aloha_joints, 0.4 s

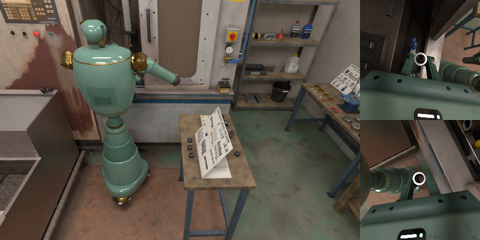R joints 20 55 -45 138 83 -81 8, 283 -131 1058, 12 53 -84, 98 -21 0, 32. L joints 51 -12 -23 65 79 -119 -14, 523 -74 1117, 0 -54 -84, -100 0 0, 31. Torso joints 494. Base. Camera -1440 -445 1991, 79 -5 -61, -4 -100 3
[0.890, -0.214, -0.397, 1.133, 1.381, -2.074, -0.241, 0.28, 0.341, 0.965, -0.782, 2.414, 1.447, -1.420, 0.146, 0.29, 0.494, 0.000, 0.000, 0.000]

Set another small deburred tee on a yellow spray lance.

[0.972, -0.226, -0.378, 0.967, 1.336, -1.970, -0.360, 0.00, 0.340, 0.967, -0.781, 2.415, 1.449, -1.418, 0.146, 0.00, 0.494, 0.000, 0.000, 0.000]
